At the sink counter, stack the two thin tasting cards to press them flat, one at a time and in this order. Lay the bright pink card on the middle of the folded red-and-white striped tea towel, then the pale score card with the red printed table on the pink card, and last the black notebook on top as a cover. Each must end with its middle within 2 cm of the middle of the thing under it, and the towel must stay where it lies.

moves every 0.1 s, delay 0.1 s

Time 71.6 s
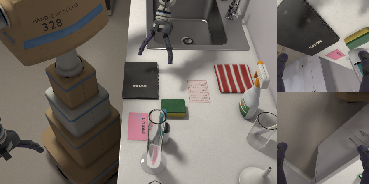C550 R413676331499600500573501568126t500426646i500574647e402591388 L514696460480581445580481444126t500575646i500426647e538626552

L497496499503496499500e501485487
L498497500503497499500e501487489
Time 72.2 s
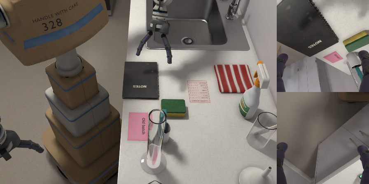C550 R413676331499600500573501568126t500426646i500574647e402591388 L513695460486584448584482448126t500575646i500426647e539619546

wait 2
L499498500
L498497501
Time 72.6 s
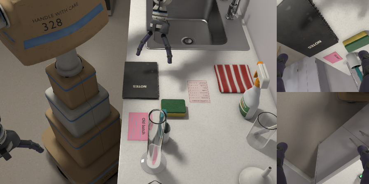C550 R413676331499600500573501568126t500426646i500574647e402591388 L513695460486584448584482449126t500575646i500426647e539619546

hold
hold
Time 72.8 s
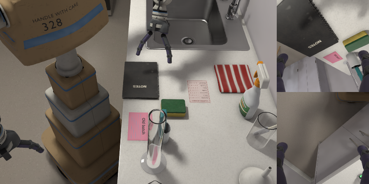C550 R413676331499600500573501568126t500426646i500574647e402591388 L513695460486584448584482449126t500575646i500426647e539619546

hold
L496499490500497501500t500496501i500506502
L493500477501494502500t500486504i500521505
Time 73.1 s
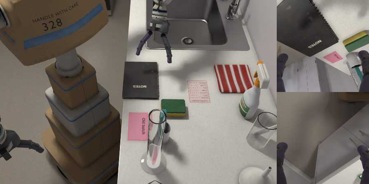C550 R413676331499600500573501568126t500426646i500574647e402591388 L513695460486584448584482449126t500575646i500426647e539619546

L490503463502491503500t500495500i500504500e502489447
L488505453503489503500t500493499i500505498
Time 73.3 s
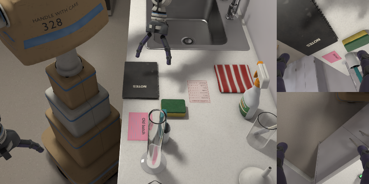C550 R413676332499600500573501568126t500426646i500574647e402591388 L512695456487584448586483452121t500570647i500432649e540618541

L486508446503487504500t500495498i500503497
L485509443502486504500t500493499i500507498
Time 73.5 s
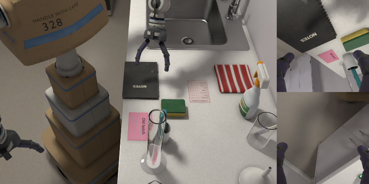C550 R414676331499600500573501568126t500426646i500574647e402591388 L510697446489585449590487458113t500566647i500436648e540615528

L483512441502485504500t500492499i500509499
L483513442503485504500t500492499i500511499e476508433
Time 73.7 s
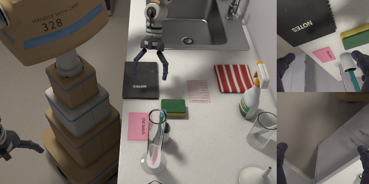C550 R413676331499600500573501568126t500426646i500574647e402591388 L507699435491586450594490467103t500560647i500441647e538616514

L483514443503485504500t500493500i500512500e471510438
L484514445502486504500t500494500i500505500e468513445
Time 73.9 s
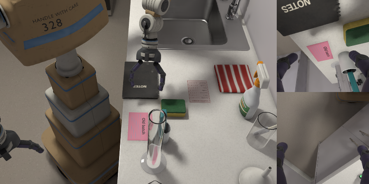C550 R413676331499600500573501568126t500426646i500574647e402591388 L504702422493587451597494476092t500555646i500447646e533617500

L486514450502487503500t500494500i500505500e467519451
L488513456501489503500t500493500i500503500e468520459
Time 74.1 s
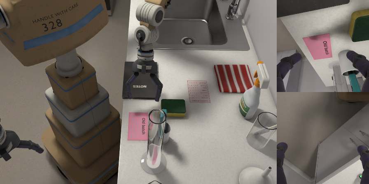C550 R413676331499600500573501568126t500426646i500574647e402591388 L501705411495588453599498486082t500552646i500453646e526619488

L490511466500493502500t500496500i500516499e473516470
L493507477t500499500i500501500
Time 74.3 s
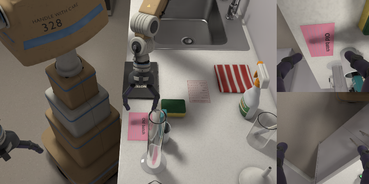C550 R413676331499600500573501568126t500426646i500574647e402590388 L498708401497589454600500494076t500547646i500454646e520623480

L497503489t500499500
hold
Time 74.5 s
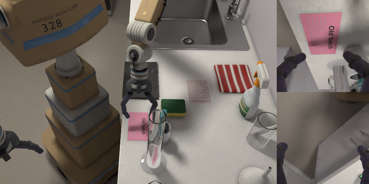C550 R413676331499600500573501568126t500426646i500574647e402591388 L496710396497589454600501496067t500546646i500462646e515625476

Li500497500
hold
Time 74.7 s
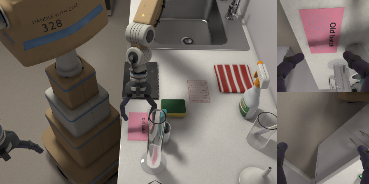C550 R413676331499600500573501568126t500426646i500574647e402591388 L496711394497589454600501496072t500545646i500457646e515626475

hold
hold
hold
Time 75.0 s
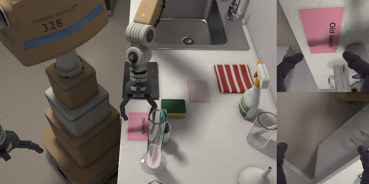C550 R413676331499600500573501568126t500426646i500574647e402591388 L496711394498588453600501496072t500545646i500456646e515626475

L501499503
hold
hold
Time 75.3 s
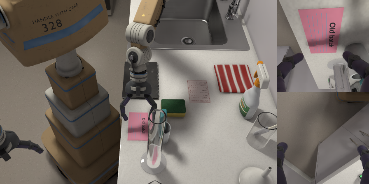C550 R413676331499600500573501568126t500426646i500574647e402591388 L496711394498588453600501496072t500545646i500456646e515626475

hold
L500510502
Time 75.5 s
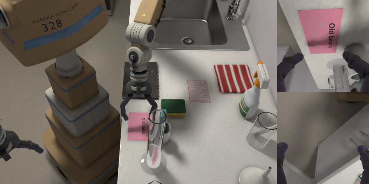C550 R413676331499600500573501568126t500426646i500574647e402591388 L496711395498588453600501496072t500545646i500456646e515626475

L501520502
L500523502
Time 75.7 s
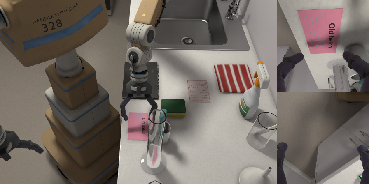C550 R413676331499600500573501568126t500426646i500574647e402591388 L497712395498588453600501496072t500545646i500456646e515627475

L500518501
L500513502
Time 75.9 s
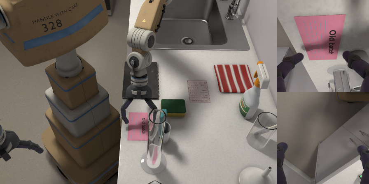C550 R413676331499600500573501568126t500426646i500574647e402591388 L497717395498589454600501496072t500545646i500456646e515630474

L499508502
L499503502
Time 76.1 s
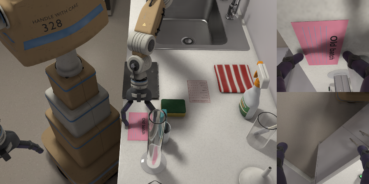C550 R413676331499600500573501568126t500426646i500574647e402591388 L497721395498589454600501496072t500545646i500456646e514633474

hold
hold
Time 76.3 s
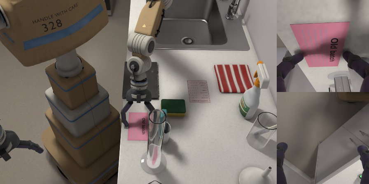C550 R413676331499600500573501568126t500426646i500574647e402591388 L496721395498588453600501496072t500545646i500456646e514633474

Lt500494500i500505500
Lt500489500
hold
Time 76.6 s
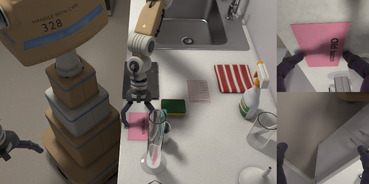C550 R413676331499600500573501568126t500426646i500574647e402591388 L497721395498588453600501496070t500543646i500457646e514633474

Lt500495500i500505500
Lt500496500i500505500
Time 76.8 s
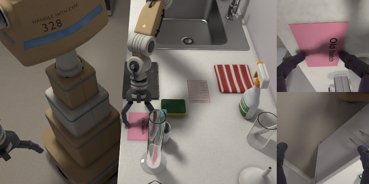C550 R413676331499600500573501568126t500426646i500574647e402591388 L497721394498588453600500496061t500537646i500460646e514633474

hold
Li500505500
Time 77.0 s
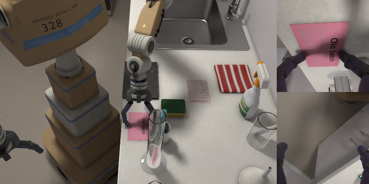C550 R413676331499600500573501568126t500426646i500574647e402591388 L497721394498588453600500496059t500537646i500461646e514633474

Li500503500
Lt500494499i500508499
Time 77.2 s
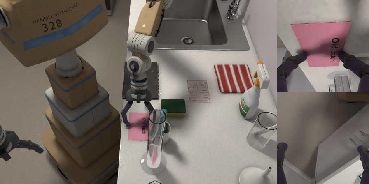C550 R413676331499600500573501568126t500426646i500574647e402591388 L497721394498588453600500496056t500536646i500463646e514633474

hold
Lt500494499i500508499
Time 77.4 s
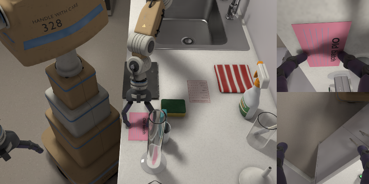C550 R413676331499600500573501568126t500426646i500574647e402591388 L497721394498588453600500496055t500535646i500463646e514633474

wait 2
L500498502t500495499i500507499
L500495502
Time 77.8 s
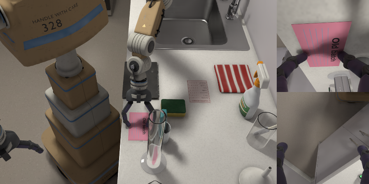C550 R413676331499600500573501568126t500426646i500574647e402591388 L497721394498588453600500496055t500535646i500463646e514633474

L499492502i500506499
L499488502
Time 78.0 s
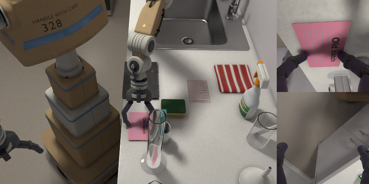C550 R413676331499600500573501568126t500426646i500574647e402591388 L497721395498588453600500496055t500535646i500463646e514633474

L501484502
L503483503t500496500i500506500
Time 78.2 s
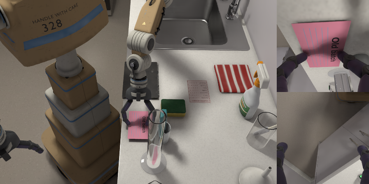C550 R413676331499600500573501568126t500426646i500574647e402591388 L496718395498588453600500496055t500535646i500463646e514632474

L502488503
hold
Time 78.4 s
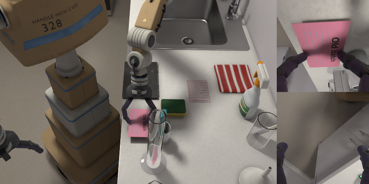C550 R413676331499600500573501568126t500426646i500574647e402591388 L497715395498588453600500496055t500535646i500463647e515630475

Lt500496499
Li500505499
L500497502
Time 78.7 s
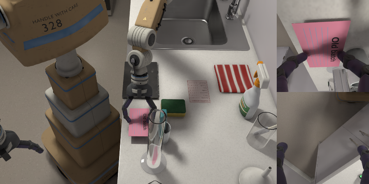C550 R413676331499600500573501568126t500426646i500574647e402591388 L497715395498588453600501496055t500535646i500463647e515629475

L501487506500499500500
L503476513500498500500
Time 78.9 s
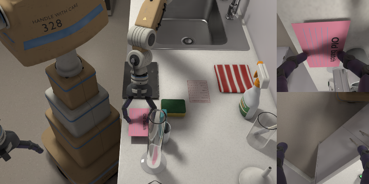C550 R413676331499600500573501568126t500426646i500574647e402591388 L497714395498588453600501496055t500535646i500463647e515629475

L509476529500496499500e517478519
L515482545499493500500
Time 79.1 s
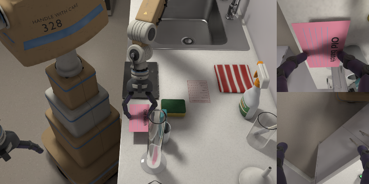C550 R413676331499600500573500568126t500426646i500574647e402591388 L498709398499588453600500498055t500535646i500463647e517626477

L521490556499491500500
L523497560500489500500
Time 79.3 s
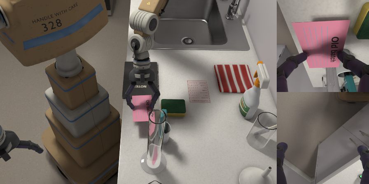C550 R413676331499600500573500568126t500426646i500574647e402590388 L501706408502588452600500504055t500535646i500463647e523621483

L526498561500487500500
L529498560500485500500e524497546
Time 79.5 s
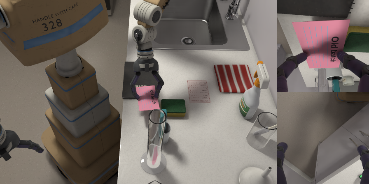C550 R413676331499600500573501568126t500426646i500574647e402591388 L506706420506588452599500512055t500535646i500463647e529620492

L533499557499484500500e520496547
L536500553499482500500e516499545
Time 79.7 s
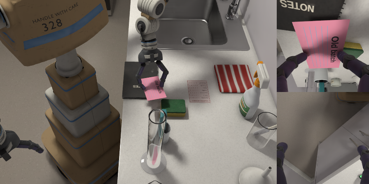C550 R413676331499600500573500568126t500426646i500574647e402591388 L513705432511587452597500522055t500535646i500463647e534620501

L541499547500480500500e512499542
L547498542500479500500e509501541
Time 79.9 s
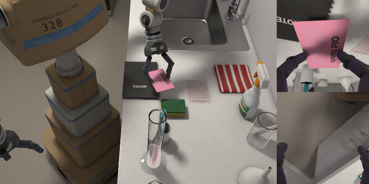C550 R413676331499600500573501568126t500426646i500574647e402591388 L521705442517587453594501535055t500535646i500463647e537619511

L551498536500477499500e506502535
L554498531499475499500e503501527
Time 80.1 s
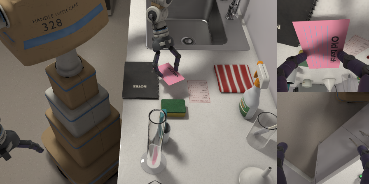C550 R413676331499600500573501568126t500426646i500574647e402591388 L531705450524586456588501548055t500535646i500463647e540619520

L556498523499474499500
L559499516500474499500
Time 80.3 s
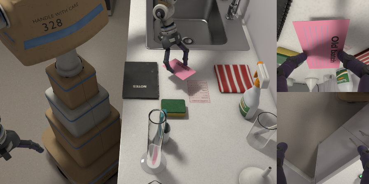C550 R413676331499600500573501568126t500426646i500574647e402591388 L542705456532586460578501563055t500535646i500463647e540619527

L560499510500474498500
L561499504500473498500
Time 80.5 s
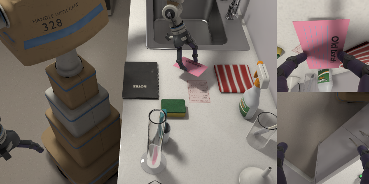C550 R413676331499600500573501568126t500426646i500574647e402591388 L555705459539586466565501576055t500535646i500463647e541620529

L560499500500473498500
L559498496500474498500
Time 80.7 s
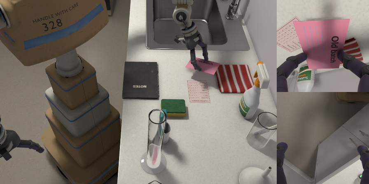C550 R413676331499600500573501568126t500426646i500574647e402591388 L568705459545586474549501587055t500535646i500463647e541621527

L559498492500474498500
L557500489500475498500e488510447
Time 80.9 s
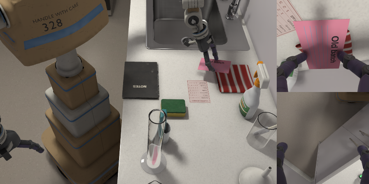C550 R413676331499600500573501568126t500426646i500574647e402591388 L581705459549585483532500595055t500535646i500463647e540622521

L547506488499479498500
L537511489499484497500
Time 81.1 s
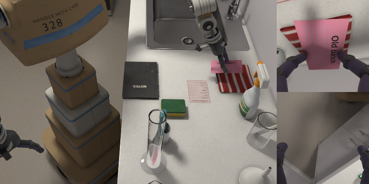C550 R414676331499600500573501568126t500426646i500574647e402591388 L593706457552585492515500599055t500535646i500463647e538624511

L522517493500491498500
L509518495500496498500
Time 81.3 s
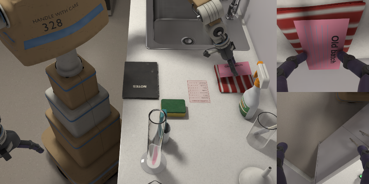C550 R413676331499600500573501568126t500426646i500574647e402590388 L600709455553585497505500600055t500535646i500463647e535628501

L501513498
hold
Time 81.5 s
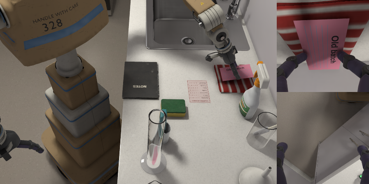C550 R413676331499600500573501568126t500426646i500574647e402590388 L602713454554584499503500600055t500535646i500463647e533633496

L498499501
hold
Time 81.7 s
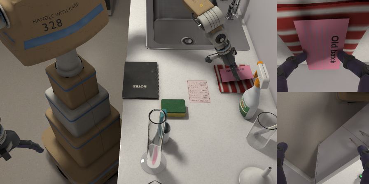C550 R413676331499600500573501568126t500426646i500574647e402590388 L602713454554584498503500600055t500535646i500463647e532634495

L498499501
L498503501
L498508501
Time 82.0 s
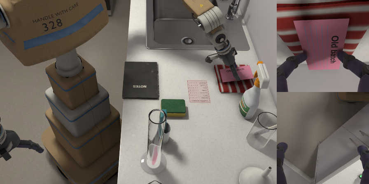C550 R413676331499600500573501568126t500426646i500574647e402590388 L602714454554584498503500600055t500535646i500463647e532634495

L497508502
L497505502
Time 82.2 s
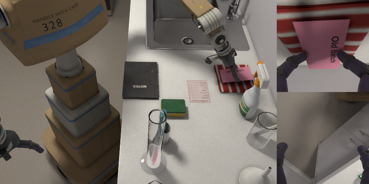C550 R413676331499600500573501568126t500426646i500574647e402590388 L602715454554584498503500600055t500535646i500463647e532636495

hold
hold
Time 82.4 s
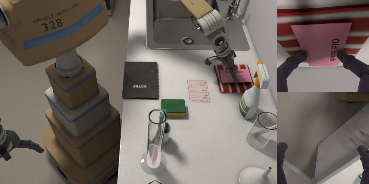C550 R413676331499600500573501568126t500426646i500574647e402590388 L602717454554584498503500600055t500535646i500463647e532637495

hold
hold
